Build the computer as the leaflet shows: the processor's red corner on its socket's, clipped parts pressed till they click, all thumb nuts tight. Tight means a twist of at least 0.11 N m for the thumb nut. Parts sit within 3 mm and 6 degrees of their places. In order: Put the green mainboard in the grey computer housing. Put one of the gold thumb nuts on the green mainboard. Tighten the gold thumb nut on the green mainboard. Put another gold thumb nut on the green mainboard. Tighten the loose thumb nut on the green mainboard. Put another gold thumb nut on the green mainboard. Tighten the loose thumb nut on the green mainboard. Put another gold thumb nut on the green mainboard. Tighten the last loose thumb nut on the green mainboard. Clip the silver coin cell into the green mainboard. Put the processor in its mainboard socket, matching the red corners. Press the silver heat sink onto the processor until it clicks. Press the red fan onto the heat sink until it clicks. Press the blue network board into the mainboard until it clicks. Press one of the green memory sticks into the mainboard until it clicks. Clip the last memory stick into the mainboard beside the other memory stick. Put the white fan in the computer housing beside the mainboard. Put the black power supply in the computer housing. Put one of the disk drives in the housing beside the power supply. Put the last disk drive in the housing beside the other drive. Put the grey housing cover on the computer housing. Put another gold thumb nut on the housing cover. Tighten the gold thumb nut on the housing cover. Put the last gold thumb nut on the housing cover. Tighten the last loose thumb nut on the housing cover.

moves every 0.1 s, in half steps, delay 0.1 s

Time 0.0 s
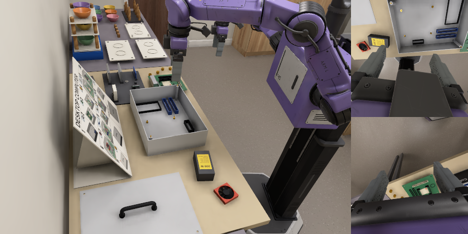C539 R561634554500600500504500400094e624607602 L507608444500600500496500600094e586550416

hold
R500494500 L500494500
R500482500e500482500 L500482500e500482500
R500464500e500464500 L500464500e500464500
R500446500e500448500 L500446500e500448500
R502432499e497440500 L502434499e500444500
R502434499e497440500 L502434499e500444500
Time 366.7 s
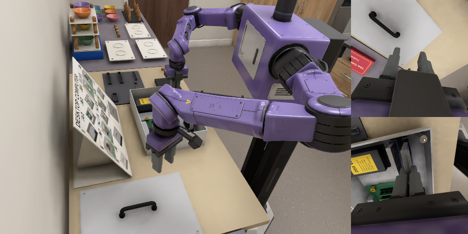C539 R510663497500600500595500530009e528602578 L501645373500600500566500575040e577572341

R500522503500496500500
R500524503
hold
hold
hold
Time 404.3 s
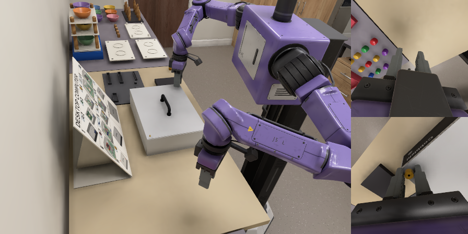C539 R513661512500600500497500400024e539594591 L532644361500600500549500587030e612602342

R500500500500352500500e504512502
R500500500500352500500
R500500500500352500500
R500500500500352500500e503510500
R500500500499352498500
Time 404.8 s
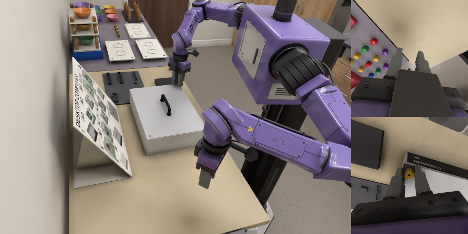C539 R513661512500600500585500447024e540595591 L532644361500600500548500587030e613602342

R500500500499352498500
R500500500500352500500e503510500
R500500500498352501500
R500500500498352501500
R500500500498352501500e506512501
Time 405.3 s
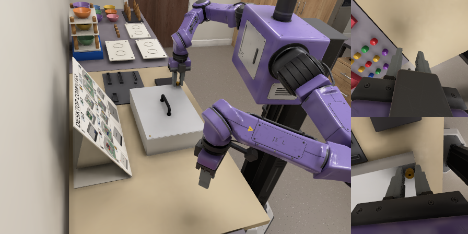C539 R513661512500600500589500546024e540597591 L532644361500600500548500587030e613602342

R500500500500352500500
R501500502500352500500
R500500500500352500500e503510500
R500500500498352501500
R500500500498352501500
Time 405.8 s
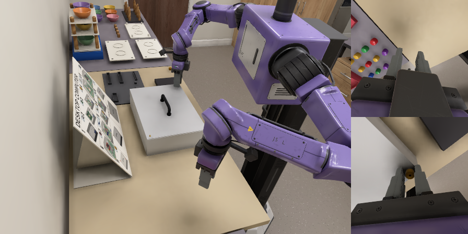C539 R513661512500600500505500600024e541599591 L532644361500600500548500587030e613602342

R500500500498352501500e504510499
R500500500500352500500
R500500500500352500500
R500500500500352500500e503510500
R500500500500360500500
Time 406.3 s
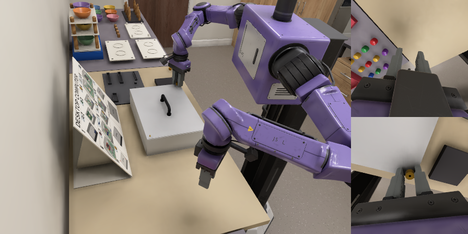C539 R513661512500600500416500554024e541600591 L532644361500600500548500587030e613602342

R500500500500398500500
hold
hold
hold
hold
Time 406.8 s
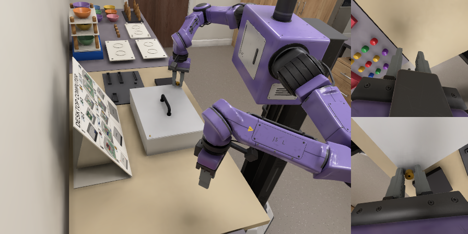C539 R513661512500600500401500513024e541601591 L532644361500600500548500587030e612602342

R501500502500500500476
hold
hold
R500500500
R500500500500508500500
R500500500500546500500
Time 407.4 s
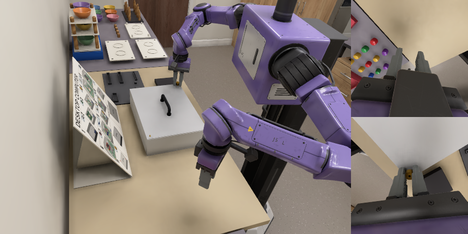C539 R513661512500600500401500513016e541601591 L532644361500600500548500587030e613602342

R500500500500590500500e501500502
R500500500500626500500
R500500500500642500500
R500500500500646500500e498492501
R502500499500648500500
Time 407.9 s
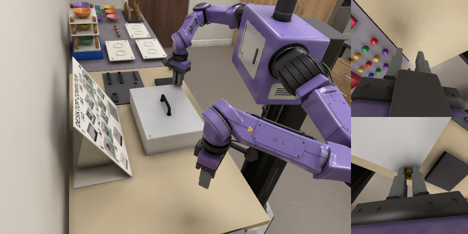C539 R513661512500600500432500573016e541600591 L532644361500600500548500587030e612602342

R502500499500648500500
R502500499500648500500e498494501
R502500499500648500500
R502500499500648500500
R503500498502648499500e496496498
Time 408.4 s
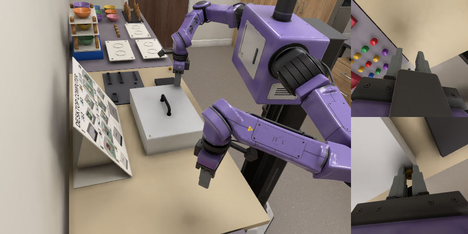C539 R513661512500600500529500596016e541598591 L532644361500600500548500587030e612602342

R503498498502648499500
R502498496500648500500
R502498496500648500500e497494500
R502498496500648500500
R500498497500648500500
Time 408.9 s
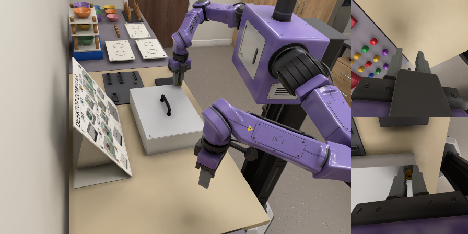C539 R513661513500600500594500534016e540597591 L531644361500600500549500587030e612602342

R499498496500648500500e496494498
R499498496500648500500
R499498496500648500500
R499498496500648500500e496494498
R498498497500648500500
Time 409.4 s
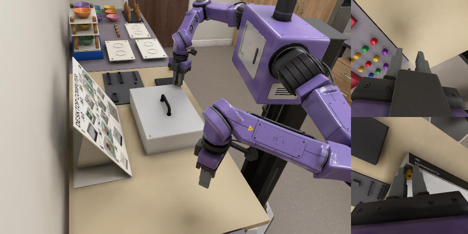C539 R514661513500600500569500428016e540595591 L532644361500600500548500587030e613602342

R498498497500648500500
R498498497500648500500e497492500
R498498497500648500500
R496498498500648500500e498494501
R497498500500642500500
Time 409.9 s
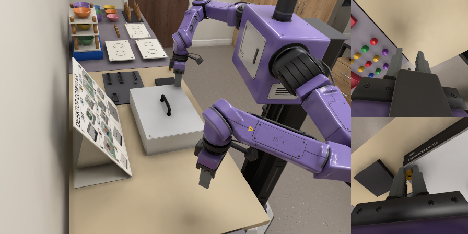C539 R514661512500600500473500404016e539593591 L532644361500600500548500587030e613602342

R497498500500602500500
R497498500500558500500
hold
hold
hold
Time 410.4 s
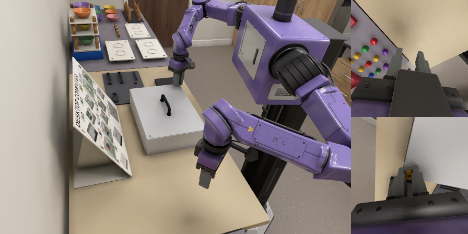C539 R514662512500600500426500433016e539592591 L532644361500600500548500587030e613602342

hold
R497498500500498500514
R497498500500498500508
hold
hold
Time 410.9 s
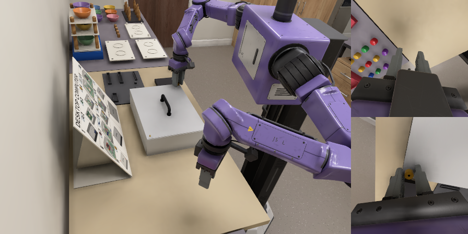C539 R513661512500600500426500433024e539592591 L532644361500600500548500587030e612602342

R501500502500476500500
R501500502500432500500e503508500
R500500500500388500500
R500500500500364500500e503512500
R500500500500354500500
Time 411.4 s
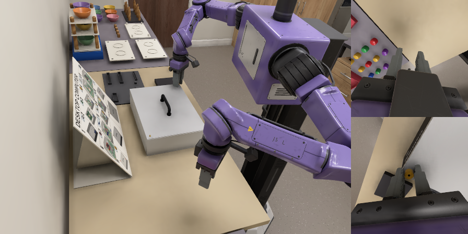C539 R513661512500600500466500406024e539593591 L532644361500600500548500587030e612602342

R500500500500352500500e503512500
R500500500500352500500
R500500500500352500500
R500500500500352500500e502512499
R500500500498352501500
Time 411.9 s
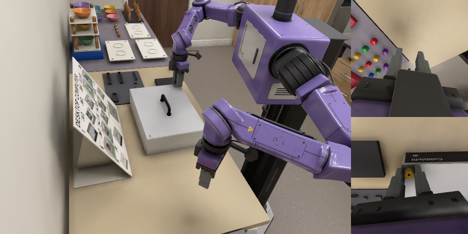C539 R513661512500600500564500423024e539595591 L532644361500600500548500587030e613602342

R500500500498352501500
R501500502498352501500e506510501
R501500502500352500500
R500500500500352500500
R500500500500352500500e500510497
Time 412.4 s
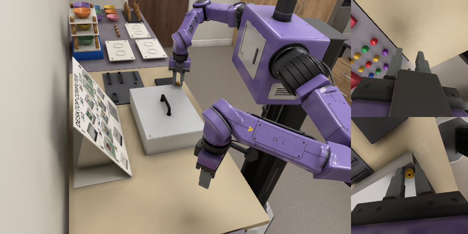C539 R513661512500600500599500517024e540597591 L532644361500600500548500587030e613602342

R500500500500352500500
R500500500500352500500
R500500500498352501500e504506502
R500500500498352501500
R500500500498352501500e506512501
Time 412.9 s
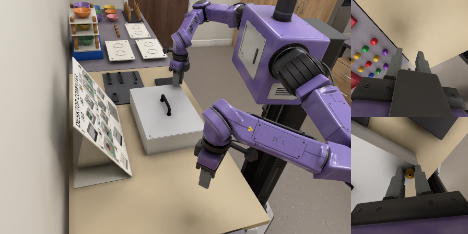C539 R513661512500600500535500594024e541598591 L532644361500600500548500587030e613602342

R500500500500352500500
R500500500500352500500e503510500
R500500500500352500500
R500500500498352501500e507510503
R500500500498352501500
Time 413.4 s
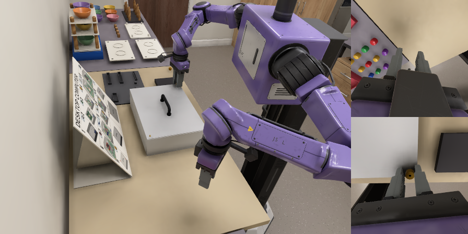C539 R513661512500600500437500578024e541600591 L532644361500600500548500587030e612602342

R500500500500352500500e506516501
R501500502500378500500
R500500500500422500500
hold
hold
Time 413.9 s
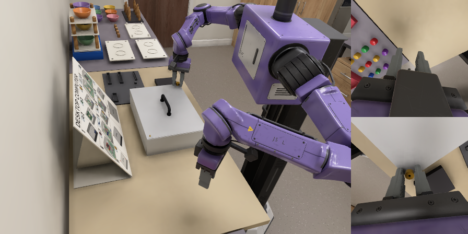C539 R513661512500600500401500514024e542602591 L532644361500600500548500587030e612602342

hold
hold
R500500500500500500476
hold
hold
